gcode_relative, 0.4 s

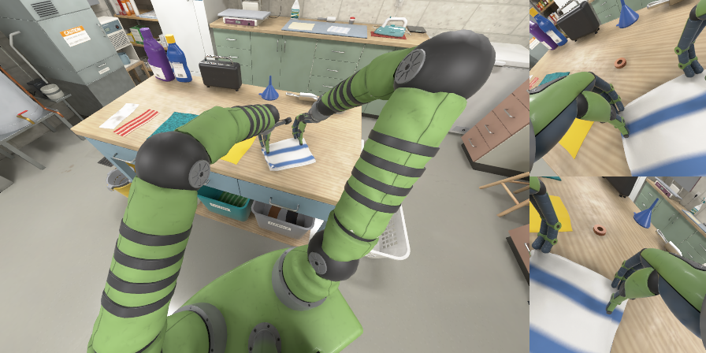R 548 -477 36, -5 6 -100, 99 -13 -5, 33, tips 15 17 147, 23 65 144, 6 65 144. L 570 -308 37, -6 -5 -100, -99 13 6, 33, tips 15 -17 147, 23 -65 144, 6 -64 144. Camera 38 -36 608, 54 -27 -80, -45 -89 0

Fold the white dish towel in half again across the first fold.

T1 G91 G1 X0.3 Y-0.2 Z-9.6 A0.0 B0.0 C0.0 S33.2
T2 G91 G1 X0.0 Y-0.6 Z-9.6 A-0.1 B-0.4 C0.0 S33.1
